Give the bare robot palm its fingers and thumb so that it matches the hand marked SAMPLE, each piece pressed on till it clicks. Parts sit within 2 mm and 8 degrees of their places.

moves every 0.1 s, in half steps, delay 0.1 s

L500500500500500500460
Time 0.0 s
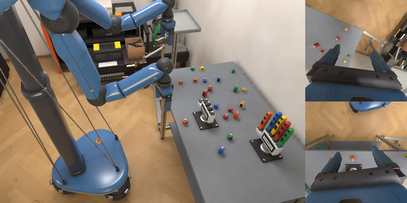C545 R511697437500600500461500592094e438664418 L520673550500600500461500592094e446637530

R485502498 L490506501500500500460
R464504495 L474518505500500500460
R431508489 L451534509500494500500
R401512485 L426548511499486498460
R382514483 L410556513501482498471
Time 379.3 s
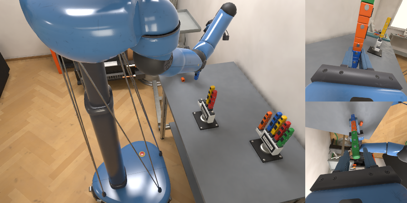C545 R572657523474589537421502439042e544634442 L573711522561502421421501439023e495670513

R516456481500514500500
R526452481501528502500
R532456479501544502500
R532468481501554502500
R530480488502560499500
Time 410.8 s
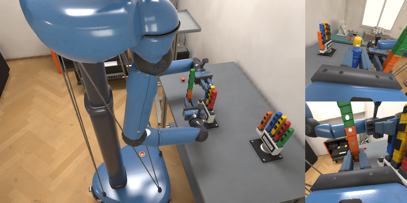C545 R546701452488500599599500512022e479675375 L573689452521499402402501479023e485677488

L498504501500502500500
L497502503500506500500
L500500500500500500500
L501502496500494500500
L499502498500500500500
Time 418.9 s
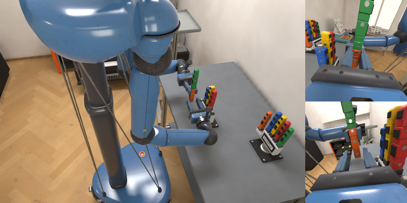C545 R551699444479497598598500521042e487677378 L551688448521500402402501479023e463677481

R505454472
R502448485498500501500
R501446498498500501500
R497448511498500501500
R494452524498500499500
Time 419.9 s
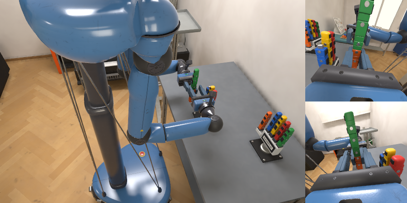C545 R550678450479501598598500521042e484676377 L551688448521500402402501479023e463677481

R494500518
R497500513500500500492
R498500509
R499502504
hold
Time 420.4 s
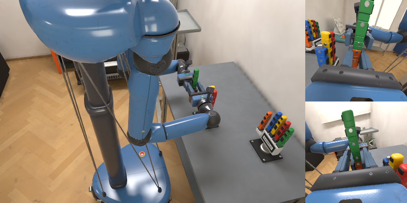C545 R549678454479501598598500521042e485676376 L551688448521500402402501479023e463677481

hold
R500498500500500500466
hold
hold
hold
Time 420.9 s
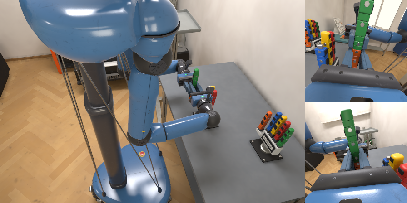C545 R549679454479501598598500521022e485676376 L550688448521500402402501479023e463677481

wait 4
L500502500
R498494501 L500504500
R498492501 L500506500
R499490498 L500508500501500502500
R499488498
L501510502
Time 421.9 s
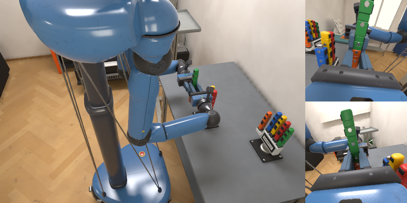C545 R549679454479502598598501521022e484676376 L550688448520499402402501480023e463677481

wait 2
R499486498
hold
R499484498
L501512502
hold
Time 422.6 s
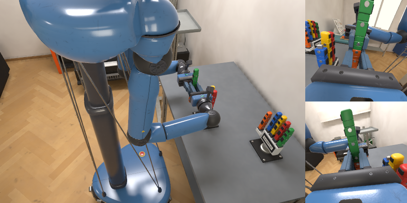C545 R549677454479501598598500521022e485676376 L550689448521500402402500479023e463677481

L500502500
hold
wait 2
R501498496
R503494487
R506492476
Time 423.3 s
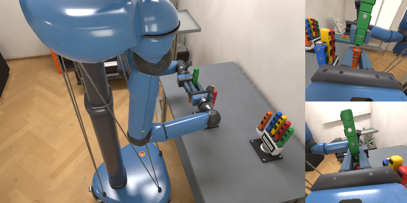C545 R550677453479501598598500521022e484676376 L551690448521500402402500479023e463677481

R512492466
R519496456 L500500506
R524500448 L501500512
R529506445 L503500520
R535514445 L505502528
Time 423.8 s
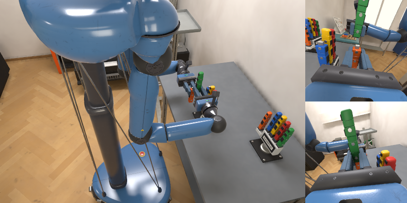C545 R554676441479501598598500521022e488677379 L551690450521500402402500479023e464677481

R541522452 L509502535
R546528461 L517500541
R550534477 L529500540
R552540493 L538500534
R549546506 L546502525
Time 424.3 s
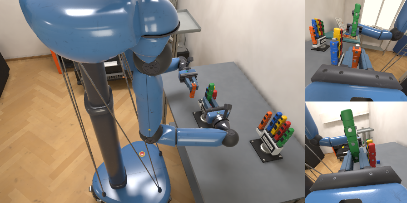C545 R566683431479500598598500521022e501677379 L556690460521500402402500479023e474677484

R543550515 L548504518
R532552520 L546510511
R522552521500502500500 L538518504499500498500
R511544518 L526524497
R504536515500500500500 L515526494502498499500
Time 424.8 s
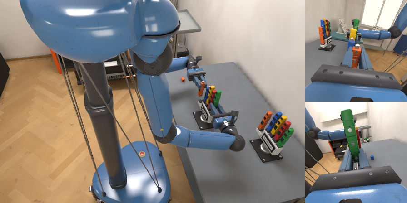C545 R576698436479500598598501521022e511676379 L568693464520499402402501480023e485677489

R501526510 L507520494
R498516507 L501512496
L499506496
R500502500
R500500500
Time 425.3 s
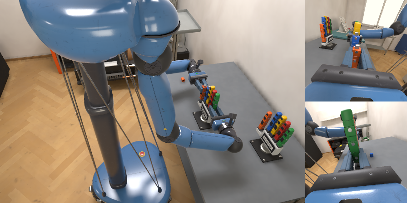C545 R576703438479500598598500521022e513676380 L569698462521500402402501479023e486677489

L500498500
hold
hold
L500504500
L500508500
L500508500500498500500
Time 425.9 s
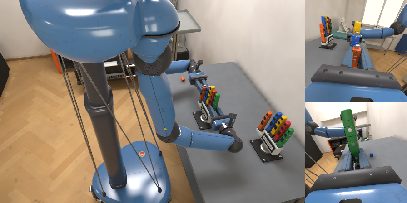C545 R576703438479500598598501521022e513676380 L569698462521500402402501479023e486676490

L502508499500496500500
L499506502500502500500
L497502503500506500500
L498500501500502500500
L499500496500496500500
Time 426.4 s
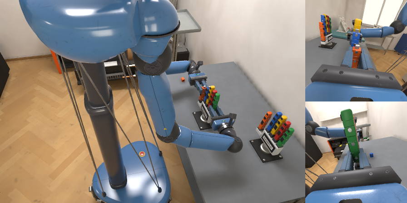C545 R576703438479500598598501521022e513676380 L569700463520500402402501480023e487676490

L501500498500498500500
L500500500500504500500
L500502500498502501500
L498502501500496500500
L499502498500498500500
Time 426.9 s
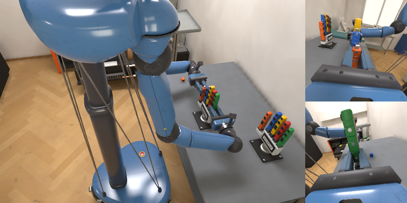C545 R576703438479500598598501521022e513676380 L569700462521500402402501479023e486676490

L501502496500504500500
L499502498
L500502500498498499500
hold
L500500500500500500500
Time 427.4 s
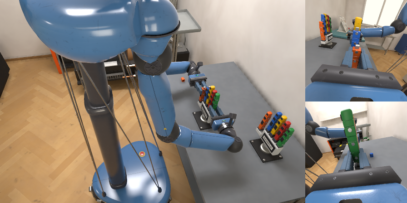C545 R576703438479500598598501521022e513676380 L569701462521500402402501479023e487676490

hold
hold
L500506500
L500512500
L499514498
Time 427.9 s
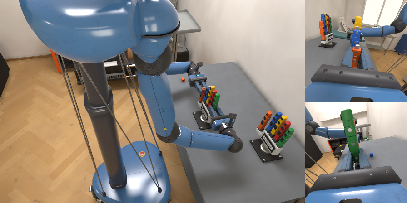C545 R576703438479500598598500521022e513676380 L569702462520499402402501480023e488676490

L499516498
hold
hold
hold
L499508498
L499500498
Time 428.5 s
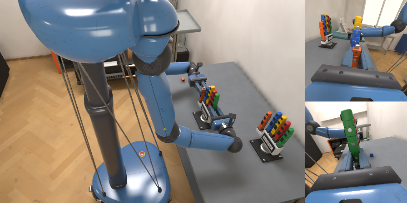C545 R576703438479500598598500521022e513676380 L569702462521499402402502479023e488676490

L499496498
hold
L500494500
hold
hold
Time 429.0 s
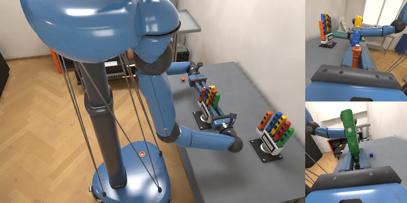C545 R576703438479500598598501521022e513676380 L569702462521500402402501479023e487676490

hold
R498504501 L500496500
R498510499 L500498500500500500519
R499510498500498500500
R499506498
R501504502500502500500
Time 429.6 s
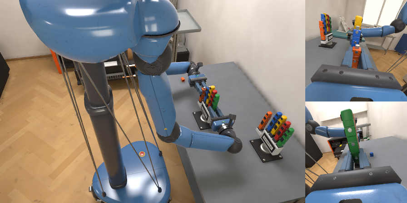C545 R576705438478500598598501522022e515676380 L569702462521500402402501479023e488676490

R501502502500506500500
R498500501500500500500 L498502499
R497500497500494500500
R499502498500498500500
R502502501500506500500
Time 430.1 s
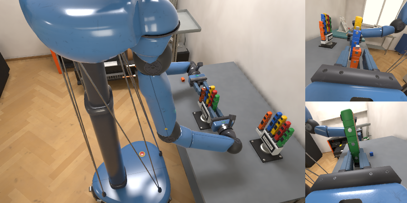C545 R576705438478500598598500522022e515676380 L569702462521500402402501479042e488676490

R498502501500502500500
R496500499500496500500
R499500498500498500500
R502502499500504500500
R500502500
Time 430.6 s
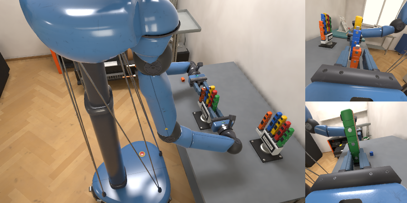C545 R576706438479500598598501521022e514676380 L570702462521500402402501479042e488676490

R498502501500498500500
hold
hold
hold
hold
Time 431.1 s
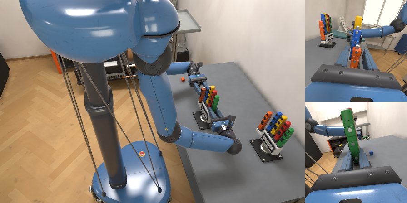C545 R576707438479500598598501521022e515676380 L570702462521500402402501479042e488676490

hold
hold
R500506500
R500512500
R500514500
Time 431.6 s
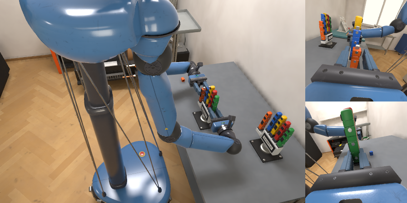C545 R576707438479499598598500521022e515675380 L569702462521500402402501479042e488676490

R500518500
R498516501
hold
hold
hold
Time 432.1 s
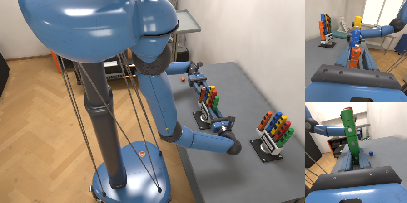C545 R576707438479498598598500521022e516675380 L569702462521500402402501479042e488676490

R498508501
R498502501
R498498501
R498496501
hold
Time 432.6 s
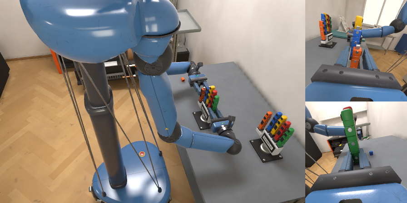C545 R576707438479500598598500521022e515676380 L570702462521500402402501479042e488676490

hold
hold
R500498500
R500500500500500500519
hold
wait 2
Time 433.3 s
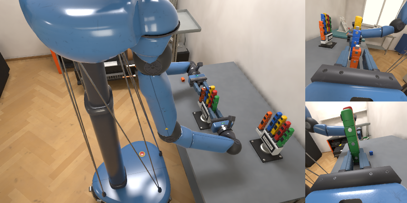C545 R576707438479500598598500521022e515676380 L569702462521500402402501479042e488676490

hold
hold
R498498501
R498486501
R500472500
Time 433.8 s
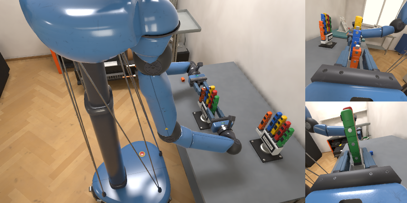C545 R576706438479500598598500521041e514676380 L569702462521500402402501479042e488676490

R499454498
R499438498
R498430501
R498432501
R500446500
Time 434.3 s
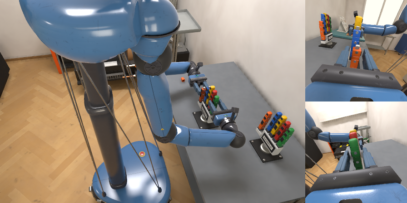C545 R576690438479501598598500521041e509677379 L569702462520500402402501479042e488676490

R500464500
R500482500
hold
hold
R500500500500500500494
hold
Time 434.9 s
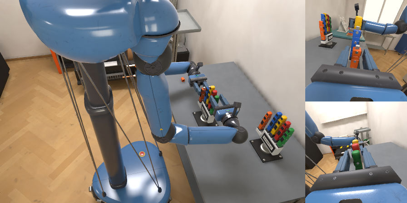C545 R576685438479500598598500521041e509677379 L569702462521500402402501479042e488676490

hold
hold
R500500500500500500465
hold
hold
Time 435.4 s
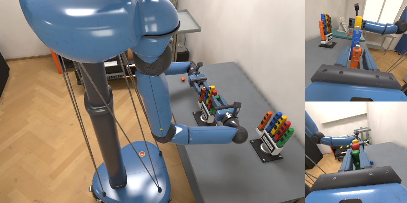C545 R576685438479501598598500521023e509677379 L569702462521500402402501479042e488676490

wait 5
R500498500
R500496500
hold
hold
hold
hold
R498498499500500500520
hold
hold
hold
R500500500
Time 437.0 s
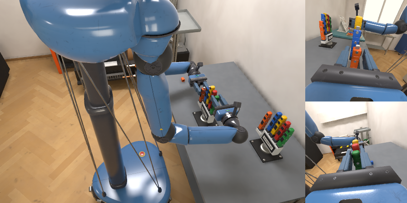C545 R576684438479501598598500521042e509677379 L569702462521500402402501479042e488676490

hold
R499502498 L501500502
R501500489 L498502509502500501500
R503500481498500501500 L496504518504500501500
R504506468491502498500 L492508531509500502500
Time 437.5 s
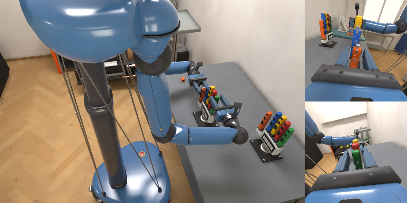C545 R576685436479501598598501521043e509677379 L569702464521501402402501479042e488676491

R503514456482504496500 L491514544513500503500
R499526451469504494500 L488520557519500503500
R498538453456506491500 L487526568524500504500
R493548458448508491500 L486532574526500506500
R490552463444510492500 L487536578529500507500
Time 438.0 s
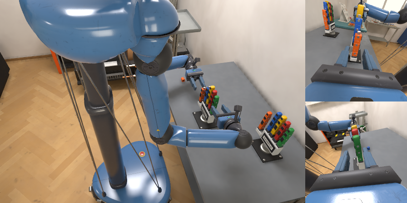C545 R576693423486534593599500515043e505677378 L566709481521521404402501479042e489676495

R489552468442510492500 L487538578531500508500
R488552470440508493500 L487540578533500508500
R484552471441508495500 L487542578533502508500
R480552472441504495500 L489542575533502508500
R475548469443494494500 L490540571533500508500
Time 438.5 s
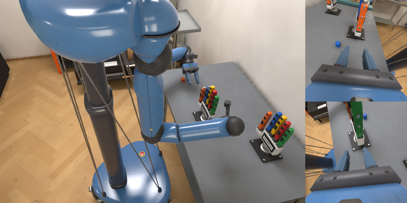C545 R572708415495579561600500508043e497677379 L562720503518549415402500480042e493674501

R466542465447484493500 L489538567531500506500
R457534464452472492500 L491532558526500506500
R453528463458462490500 L493526545522500505500
R452520465466456490500 L496518532518500504500
R453514469475450490500 L497510521511500501500
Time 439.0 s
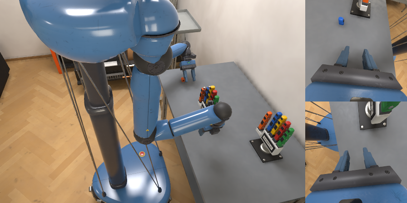C545 R561717405493598520593500536043e488677378 L560728517515568428402500479042e495673505

R453512471481446491500 L498504509504500501500
R453508471485446491500 L499502502
R454504473489444490500
R453502477492442492500
R453500477494442493500
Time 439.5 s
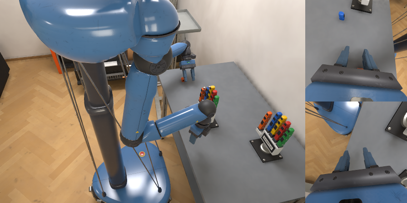C545 R548719397496600503562500579043e475674372 L560729518515569429402500479042e495673505

R455500479496442493500
R456498481497442495500
R458496480497442497500
R458496480499444498500
R460496482500448500500
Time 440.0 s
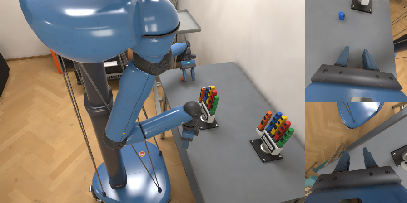C545 R535718392500600500510500599043e460668367 L560729518515569429402500479042e495673505

R467496486500456500500
R473496491500464500500
R480498493500474500500
R488498495500484500500
hold
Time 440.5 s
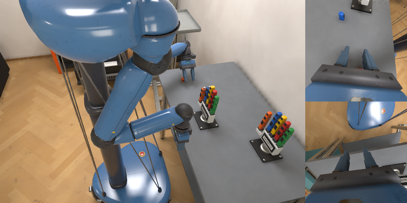C545 R529718389500600500480500598043e452664365 L560729518515569429402500479042e495673505

hold
R500500500
hold
L502496501
L511476510500494500500
L517458518500488500500
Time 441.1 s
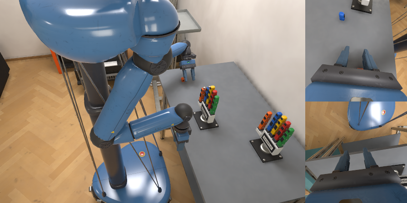C545 R529718389500600500479500598043e452664365 L561726519516569430403500478042e495673505

L517458518500488500500
L513466511498492499500
L508480506
L503492503500498500500
hold
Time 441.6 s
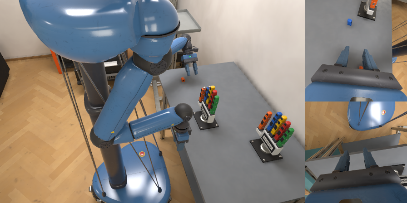C545 R529718389500600500479500598043e452664365 L564719522521569431404500471042e496672506

hold
hold
R500490500e500490500 L500490500e500490500
R500474500e500474500 L500474500e500474500
R500462500500498500500e500462500 L500462500e500462500
R500460500e500458500 L499460498e500460500
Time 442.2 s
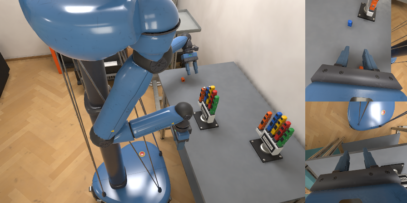C545 R529714389500600500479500598043e452659365 L564715522521569431404500471042e496667506

R500468500e500466500 L499468498e500466500
R500484500e500482500 L500484500e500482500
hold
hold
hold
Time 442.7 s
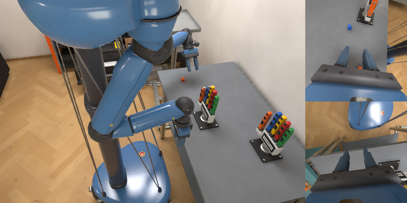C545 R529708389500600500479500598043e452655365 L564710522521569431404500471042e496663506

hold
hold
hold
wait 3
L494508516500502500500
L484516533500504500500
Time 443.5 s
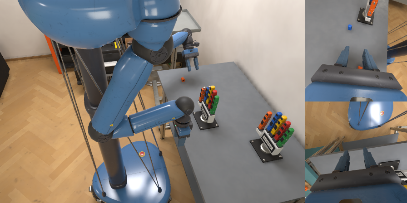C545 R529708389500600500479500598043e452655365 L564711523521569430404500472042e496662507

L466528544502506501500
L452540544504510501500
L452550529504510501500
L460552513502508501500
L473540501
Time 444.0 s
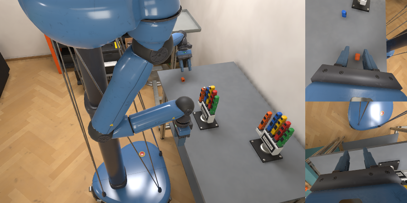C545 R529708389500600500479500598043e452655366 L553722532515570430402500479042e496661512

L485526498
hold
hold
L500500500
hold
hold
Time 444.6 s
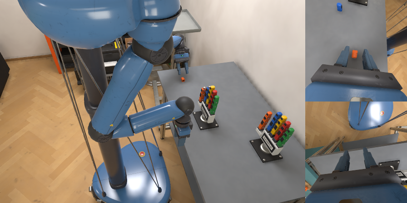C545 R529708389500600500479500598043e452655365 L551726532515571431402500479042e495661512

hold
L501520502
L501542502
L501544502500498500500
L501536504502496499492
L499526502
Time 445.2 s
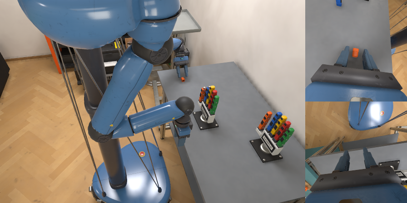C545 R529708389500600500479500598043e452655365 L551734532515570431402500478042e498659515

L498516501
hold
L500502500
L500500500500500500466
hold
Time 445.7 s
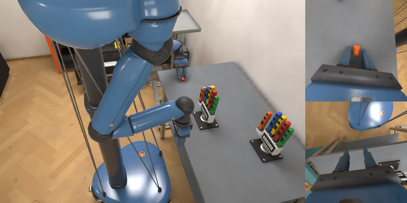C545 R529708389500600500479500598043e452655365 L551737533516571431403500478027e498659516

hold
hold
hold
hold
L498482492509504502500
L496464485518510504500
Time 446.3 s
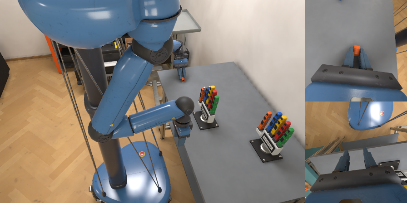C545 R529708389500600500479500598043e452655365 L550735532515573433402500479019e497660513

L493454475526514506500
L494450469535518505500
L495452464538520504500
L496456462540522504500
L499464463542522503500
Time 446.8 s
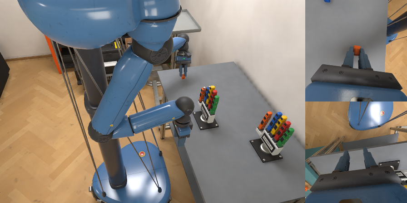C545 R529708389500600500479500598043e452655365 L549722524502591460400500496019e487666496

L501470463542522501500
L502476460543522497500
L504480460542522495500
L506486459542522493500
L508492461542522493500
